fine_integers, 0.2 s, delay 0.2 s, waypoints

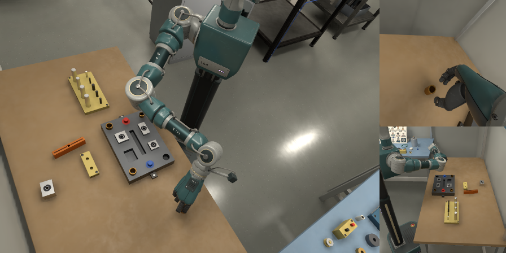R 600 143 81, -1 0 -100, 99 -12 -1, 41, tips 15 19 125, 23 74 125, 7 74 126, -10 41 65, -22 39 59. Base. Camera 934 80 980, -58 -4 -81, -37 91 21
60031,14278,8142,-23495,-20816,94,4067,1526,1857,12464,2333,7434,12523,684,7414,12581,-992,4063,6516,-2169,3939,5925,0,0,0

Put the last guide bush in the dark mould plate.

60701,15547,6564,-23396,-20912,-33,4056,1534,1861,12466,2330,7439,12520,681,7420,12577,-997,4057,6535,-2103,3928,5840,8,29,-10
